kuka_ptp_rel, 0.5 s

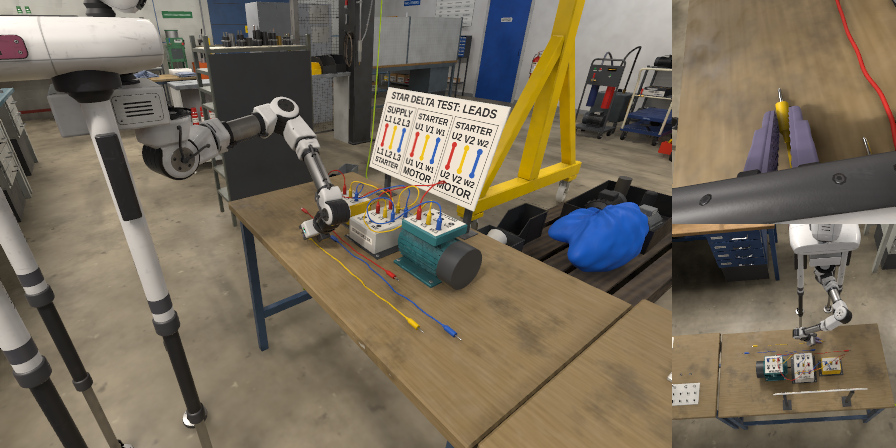R joints -17 100 125 115 -89 -102 -5, 592 -47 15, 0 74 -67, 100 0 0, 12. Torso joints 677. Base. Camera 96 -963 610, 49 74 -47, 83 -55 -1

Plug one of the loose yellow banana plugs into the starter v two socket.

PTP_REL {A1 -0.82, A2 1.71, A3 -1.81, A4 1.55, A5 -1.54, A6 -1.08, A7 0.08}
GRIP(0.4)
